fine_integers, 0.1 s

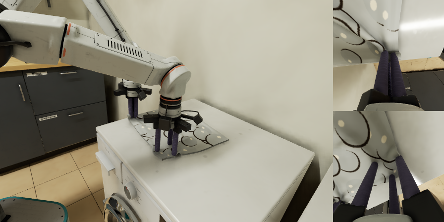R 754 72 27, 0 0 -100, 75 -66 0, 49. L 591 255 39, 0 0 -100, -63 -77 0, 9. Camera 777 -424 406, -6 90 -44, 99 10 6
75378,7163,2743,-28618,-12956,-27,4924,59134,25499,3943,29552,-10562,69,869

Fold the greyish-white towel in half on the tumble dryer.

75110,7393,2617,-28537,-12923,10,3914,59131,25513,3940,29554,-10547,60,434
